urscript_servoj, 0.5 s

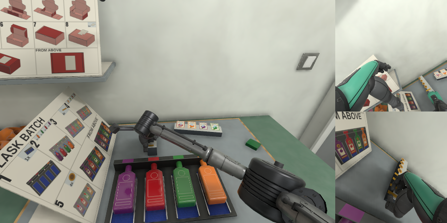R joints 62 8 -65 70 24 -75 56, 603 29 53, 0 0 -100, 100 -1 0, 4, tips 18 33 106, 18 61 108, 6 43 74, -10 40 66, -21 39 60. L joints 114 14 -49 66 49 -105 36, 560 80 572, 22 0 -98, -98 0 -22, 96, tips 15 12 123, 21 -106 124, 4 -106 125, -13 -107 122, -28 -104 102. Torso joints 319. Base. Head -6 29. Camera 116 -9 527, 84 -9 -53, -10 -99 1
servoj([1.0808, 0.1335, -1.1270, 1.2221, 0.4156, -1.3030, 0.9851]) # right
rq_move(243) # right
set_thumb([0.018, 0.033, 0.106]) # right
set_index([0.018, 0.061, 0.108]) # right
set_middle([0.006, 0.043, 0.074]) # right
set_ring([-0.010, 0.040, 0.066]) # right
set_little([-0.021, 0.039, 0.060]) # right
servoj([1.9811, 0.2391, -0.8481, 1.1604, 0.8615, -1.8327, 0.6349]) # left
rq_move(0) # left
set_thumb([0.015, 0.012, 0.123]) # left
set_index([0.021, -0.106, 0.124]) # left
set_middle([0.004, -0.106, 0.125]) # left
set_ring([-0.013, -0.107, 0.122]) # left
set_little([-0.028, -0.104, 0.102]) # left
set_torso([0.319])
set_base([0.000, 0.000, 0.0000])
set_head([-0.1005, 0.5009])

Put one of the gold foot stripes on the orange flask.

servoj([1.0786, 0.1313, -1.1278, 1.2177, 0.4135, -1.2990, 0.9857]) # right
rq_move(244) # right
set_middle([0.006, 0.043, 0.075]) # right
set_little([-0.021, 0.040, 0.059]) # right
servoj([1.9813, 0.2383, -0.8484, 1.1588, 0.8612, -1.8321, 0.6345]) # left
set_base([0.000, 0.000, 0.0006])
